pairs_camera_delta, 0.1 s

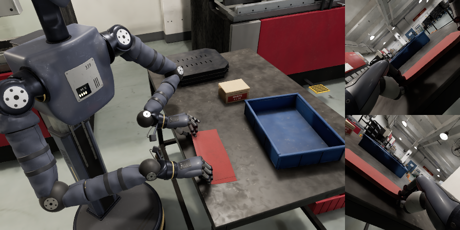R 125 217 918, 63 56 54, 75 -60 -26, 0, tips 16 34 125, 24 49 125, 5 49 126, -13 48 122, -28 49 109. L 92 84 1092, 63 56 54, -78 48 40, 1, tips 14 -33 125, 20 -49 125, 5 -48 125, -13 -48 122, -28 -88 110. Camera 1616, -8 -79 -61

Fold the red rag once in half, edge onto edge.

R: position x=-1 y=+0 z=+0 grip=+1 thumb thumb_x=+0 thumb_y=+12 thumb_z=-5 index index_x=-3 index_y=+0 index_z=-1 middle middle_x=-1 middle_y=+6 middle_z=-1 ring ring_x=+0 ring_y=+9 ring_z=+1 little little_x=-1 little_y=+9 little_z=+1 | L: position x=-1 y=+0 z=+1 rotation rx=+0.2 ry=+0.3 rz=-0.4 grip=-1 thumb thumb_x=+2 thumb_y=-11 thumb_z=-4 index index_x=+0 index_y=-1 index_z=-1 middle middle_x=-1 middle_y=-6 middle_z=-1 ring ring_x=-1 ring_y=-7 ring_z=+1 little little_x=+0 little_y=+2 little_z=+0
